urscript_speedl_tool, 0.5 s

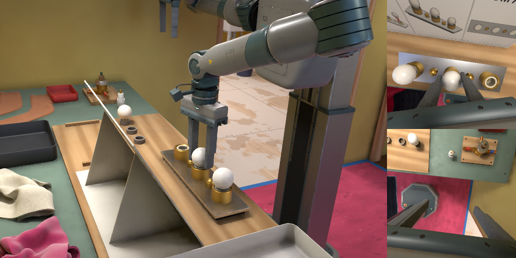R -94 264 1657, 0 100 0, -39 0 92, 128. L 41 482 936, 0 100 0, -66 0 75, 52. Base. Camera 567, 2 39 92, 100 -4 0

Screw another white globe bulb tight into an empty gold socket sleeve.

speedl(in_tool([0.000, 0.000, 0.000, 0.00, 0.00, 0.00]), a=5) # right
rq_move(0) # right
speedl(in_tool([-0.003, -0.001, 0.001, 0.01, 0.00, 1.11]), a=5) # left
rq_move(162) # left
set_base([0.000, 0.000, 0.000])
